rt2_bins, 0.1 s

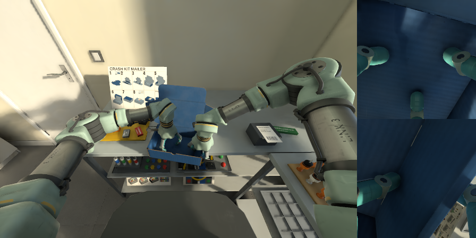R 456 -113 875, 17 -6 -98, -19 -98 2, 29, tips 0 -29 145, 16 11 144, -16 12 144. L 505 53 867, -1 -1 -100, 84 55 -1, 70, tips 0 43 146, 38 -22 147, -37 -20 146. Base. Head 0 42. Camera 106 1 1411, 74 0 -67, 0 -100 0

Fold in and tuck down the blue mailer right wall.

0 128 128 129 131 128 129 233 128 129 128 126 127 127 129 127 127 128 128 128 128 128 128 108 128 128 128 128 128 128 128 128 128 128 128 128 128 128
